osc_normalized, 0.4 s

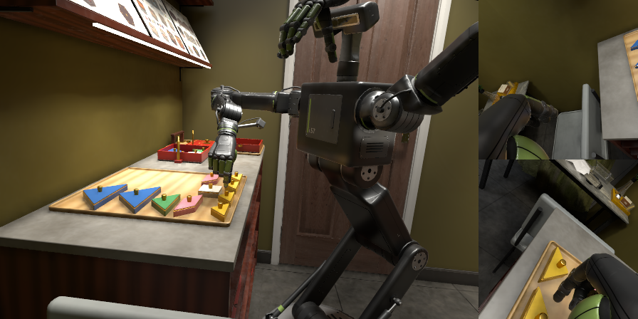R 398 -35 934, 0 0 -100, 50 87 0, 13, tips 15 27 124, 15 67 125, 6 43 74, -10 40 66, -21 40 59. L 343 255 1275, 0 0 -100, -100 0 0, 96, tips 15 12 123, 21 -106 124, 4 -106 125, -13 -107 122, -28 -104 102. Base. Camera 705 789 1196, -38 -90 -22, -93 38 4

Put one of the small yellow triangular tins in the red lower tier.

[-0.009, -0.012, -0.004, 0.000, 0.000, 0.000, 0.72, 0.000, 0.000, 0.000, 0.000, 0.000, 0.000, 0.000, 0.000, 0.000, 0.000, 0.000, 0.000, 0.000, 0.000, 0.000, 0.000, 0.000, 0.000, 0.000, 0.000, 0.000, -1.00, 0.000, 0.000, 0.000, 0.000, 0.000, 0.000, 0.000, 0.000, 0.000, 0.000, 0.000, 0.000, 0.000, 0.000, 0.000, 0.000, 0.000, 0.000]
